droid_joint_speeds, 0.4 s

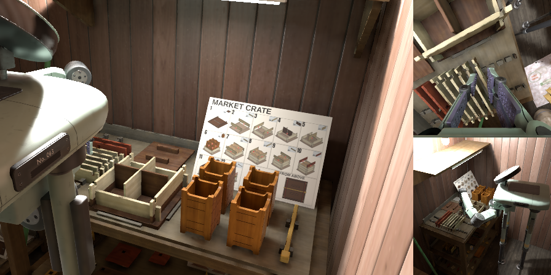R joints -83 107 61 127 59 101 72, 540 75 142, 0 0 -100, -82 57 0, 22. Torso joints 602. Base. Camera -379 -470 663, 90 15 -41, 19 -98 6

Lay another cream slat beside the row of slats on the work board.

[0.14, -0.07, -0.12, 0.08, -0.05, 0.09, 0.41, 0.82, 0.001, 0.000, 0.000, 0.000]
